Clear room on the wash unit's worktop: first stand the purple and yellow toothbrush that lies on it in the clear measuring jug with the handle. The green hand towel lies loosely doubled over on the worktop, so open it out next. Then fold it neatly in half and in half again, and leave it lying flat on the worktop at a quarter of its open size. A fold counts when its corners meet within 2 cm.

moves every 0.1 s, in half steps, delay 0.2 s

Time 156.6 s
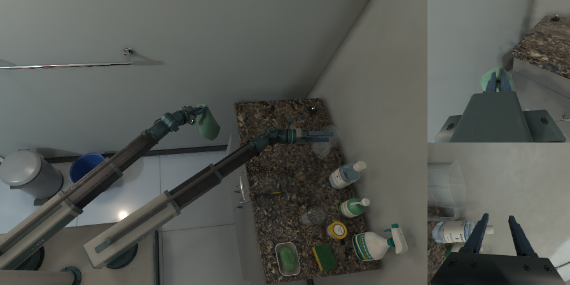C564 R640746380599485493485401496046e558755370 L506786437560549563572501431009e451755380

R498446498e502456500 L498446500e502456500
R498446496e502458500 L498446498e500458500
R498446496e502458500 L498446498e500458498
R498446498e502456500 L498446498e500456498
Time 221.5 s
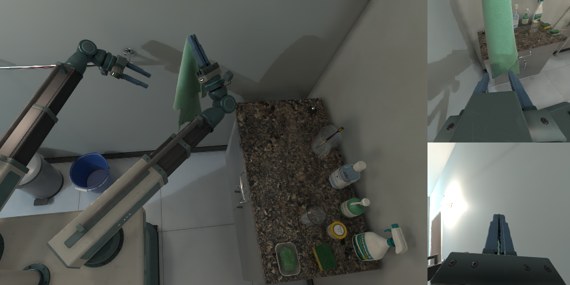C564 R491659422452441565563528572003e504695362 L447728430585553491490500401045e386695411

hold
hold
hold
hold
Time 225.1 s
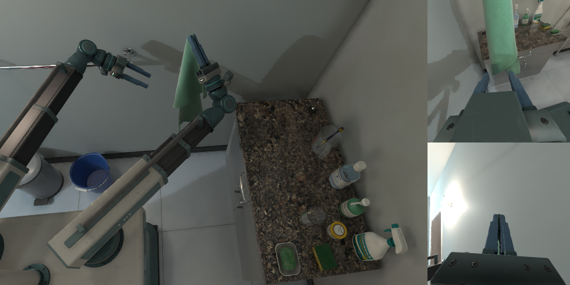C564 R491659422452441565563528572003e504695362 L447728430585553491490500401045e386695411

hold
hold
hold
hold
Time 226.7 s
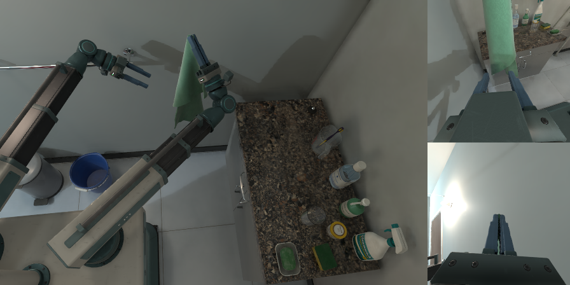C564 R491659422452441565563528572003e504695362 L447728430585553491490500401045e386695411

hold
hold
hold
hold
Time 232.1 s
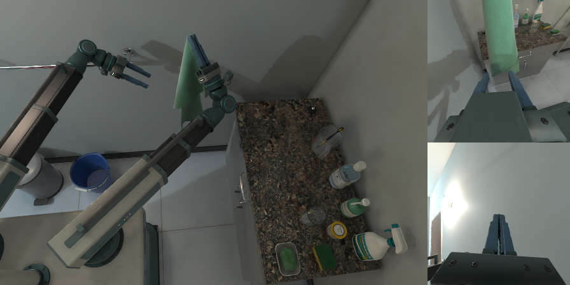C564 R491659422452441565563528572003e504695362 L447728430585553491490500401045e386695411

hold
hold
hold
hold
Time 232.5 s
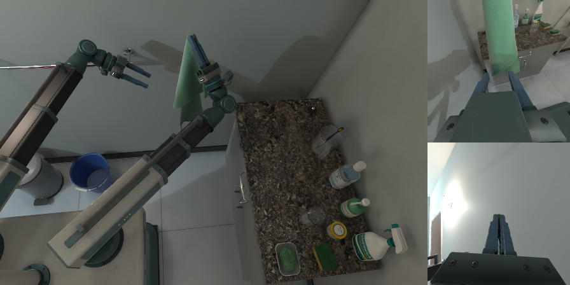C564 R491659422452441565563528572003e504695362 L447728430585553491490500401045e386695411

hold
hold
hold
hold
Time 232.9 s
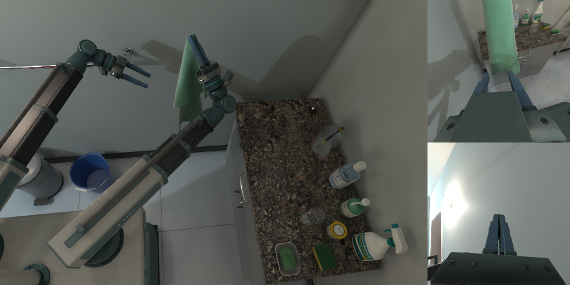C564 R491659422452441565563528572003e504695362 L447728430585553491490500401045e386695411

hold
hold
hold
R498496498504506494500
R498494496507510490500
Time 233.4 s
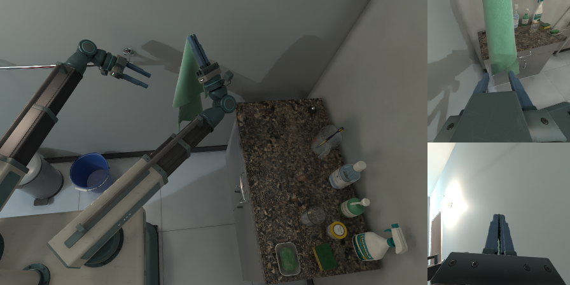C564 R491659422452441565563528572003e504695362 L447728430585553491490500401045e386695411

R498494496509512489500
R498494496511514487500
R498494496511516487500
R498494496511516485500
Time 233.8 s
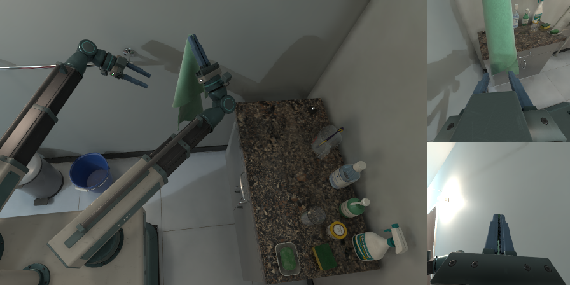C564 R491658422453441566570520568003e503695362 L447728430585553491490500401045e386695411

R498494496513516483500
R498494498513518483500
R498494496513518483500
R498492496515520481500
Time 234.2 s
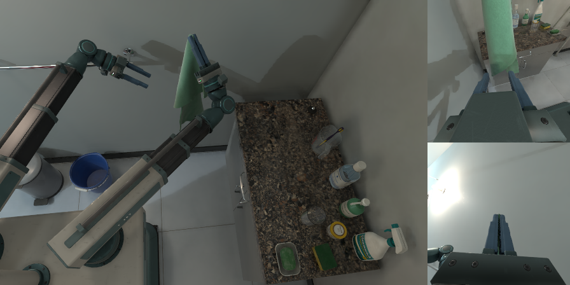C564 R491658422454441566580505560003e503695362 L447728430585553491490500401045e386695411

R498492496516520479500
R498494496516520479500
R500494494516522479500
R500492494516522479500
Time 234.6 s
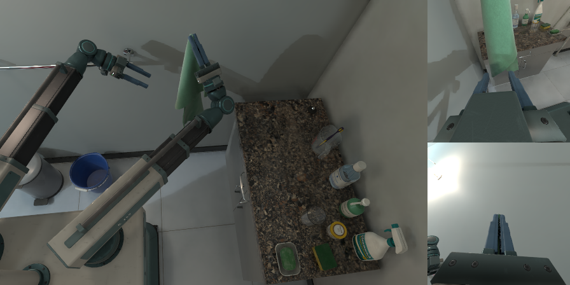C564 R491658422455440566587487547003e502695361 L447728430585553491490500401045e386695411

R498492496516524479500
R496494496516524479500
R496494496516524477500
R498494496516524477500
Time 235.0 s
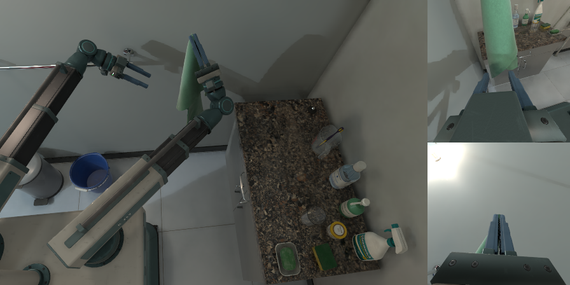C564 R492657421457439567590468529003e502695361 L447728430585553491490500401045e386695411

R498494494516522477500
R498494494516522477500
R498492496516524477500
R498492496516524477500
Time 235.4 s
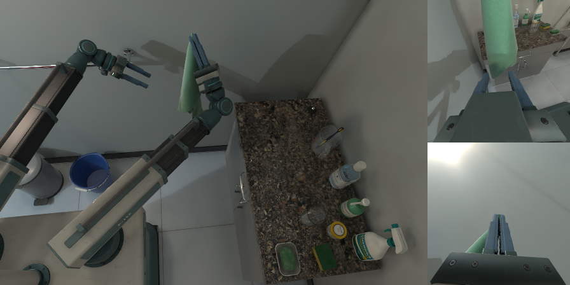C564 R492657421458438567586450508003e501695360 L447728430585553491490500401045e386695411

R498494494516524479500
R498494494514524479500
R498494496514522479500
R498494498514522479500
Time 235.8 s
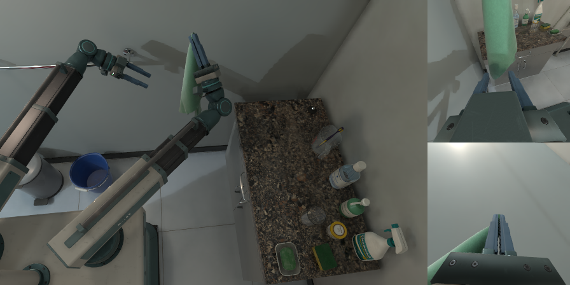C564 R492656421460438567576437486003e500695359 L447728430585553491490500401045e386695411

R498494496514522479500
R498494496514520479500
R498494496513520481500
R498494496511520483500
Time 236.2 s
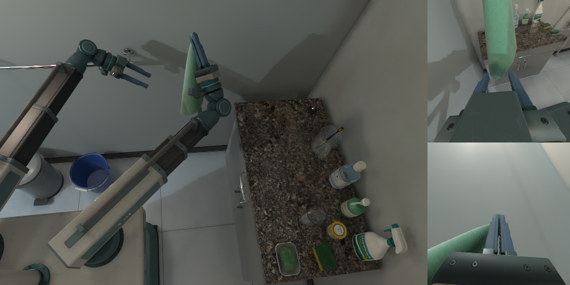C564 R492656420462437568562428468003e499695359 L447728430585553491490500401045e386695411

R498494496511518483500
R498494496511518483500
R498494496509516487500
R496494496509514487500
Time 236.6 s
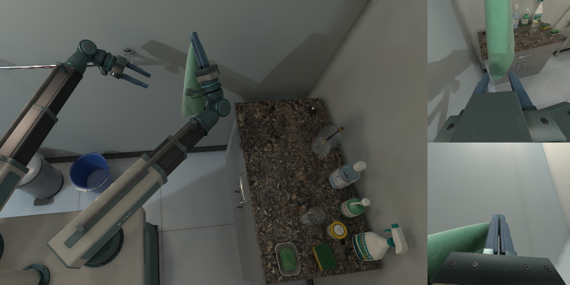C564 R492655420463436567546424454003e499695359 L447728430585553491490500401045e386695411

R498494496507514486500
R498496496507512490500
R498496496504506494500
hold
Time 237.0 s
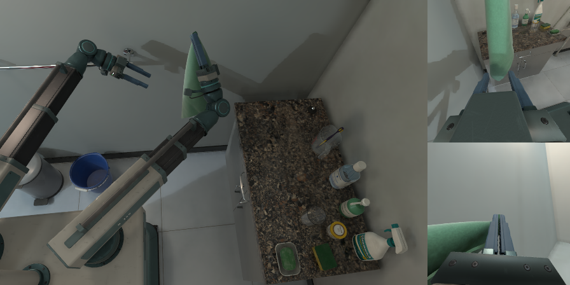C564 R492655420464436568533423445003e498695359 L447728430585553491490500401045e386695411

hold
hold
R496496496
hold
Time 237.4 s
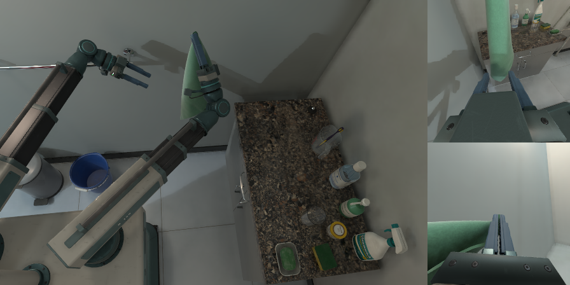C564 R492655420464436568531423444003e499695359 L447728430585553491490500401045e386695411

hold
hold
hold
hold
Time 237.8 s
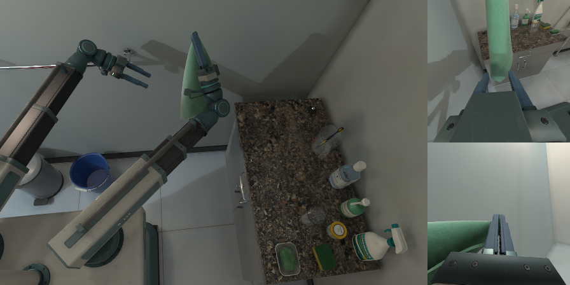C564 R492655420464436568531423444003e498695359 L447728430585553491490500401045e386695411

hold
hold
hold
hold
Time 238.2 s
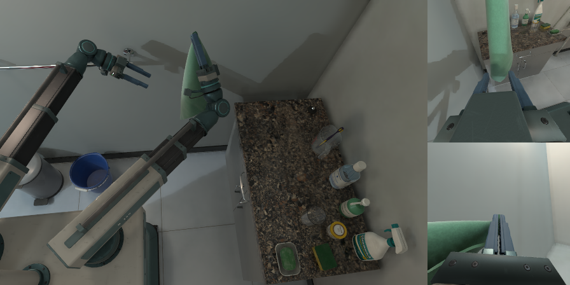C564 R492655420464436568531423444003e498695359 L447728430585553491490500401045e386695411

hold
hold
hold
hold
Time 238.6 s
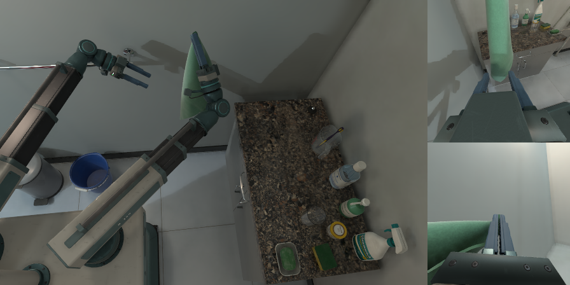C564 R492655420464436568531423444003e498695359 L447728430585553491490500401045e386695411

hold
hold
hold
hold
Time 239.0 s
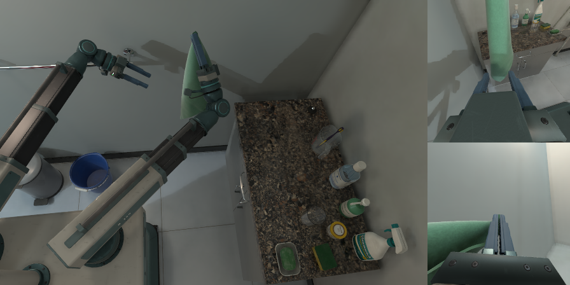C564 R492655420464436568531423444003e498695359 L447728430585553491490500401045e386695411

hold
hold
hold
hold
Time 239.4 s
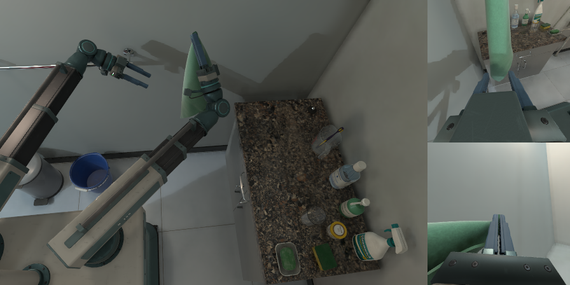C564 R492655420464436568531423444003e498695359 L447728430585553491490500401045e386695411

hold
hold
hold
hold
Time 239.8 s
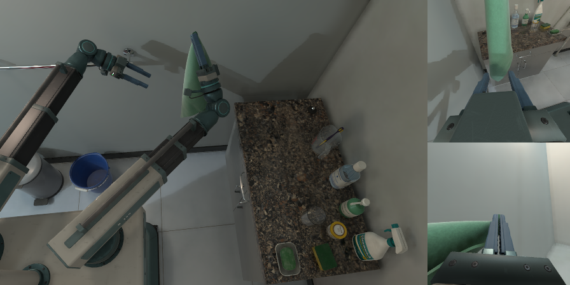C564 R492655420464436568531423444003e498695359 L447728430585553491490500401045e386695411

hold
hold
hold
hold
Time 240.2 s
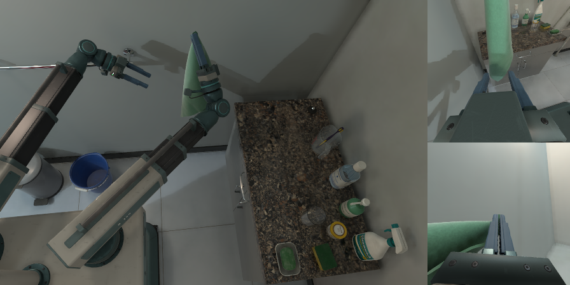C564 R492655420464436568531423444003e498695359 L447728430585553491490500401045e386695411

hold
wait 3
R496502498496500500500 L502492494500498498504
R496510498490498501500 L509488491500496496500
R496514496488498501500 L513484487500496494500
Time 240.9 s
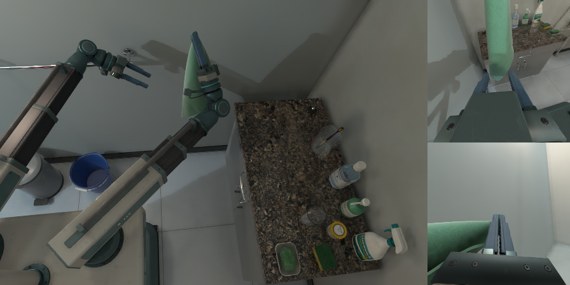C564 R492655420464436568531423444003e498695359 L447728430585553491490500401045e386695411

R494516496486498501500 L513482487499496492503
R492520497484496501500 L515480487499496492500
R492524497482496503500 L517478485501496490500
R494528496480496503500 L517478485501496490500
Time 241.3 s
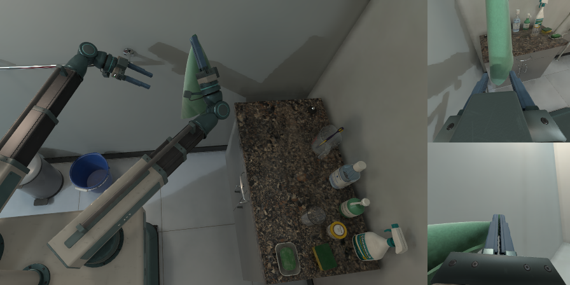C564 R492659420464441572533419451003e498695356 L450726428587549493492500400049e387695408

R494530496478496502500 L517476483499496490500
R494532498478498504500 L519474483499494490500
R492532497478498504500 L519474483501494488503
R492534495476498504500 L519472483501494488500
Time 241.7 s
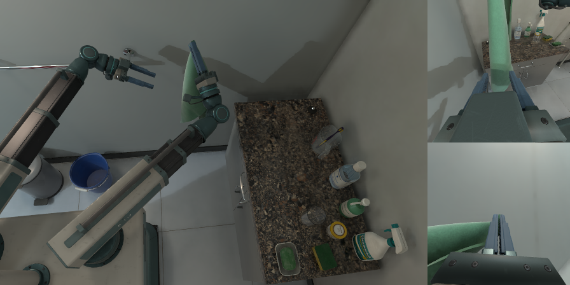C564 R491665420462452579536414465003e497695352 L454722425590543496496500400048e389695404

R492536495476498504500 L521474484501494488504
R492536495475498506500 L521472482501494488500
R492536495475500506500 L519472481501494488505
R492536497475500506500 L519472481501494488500
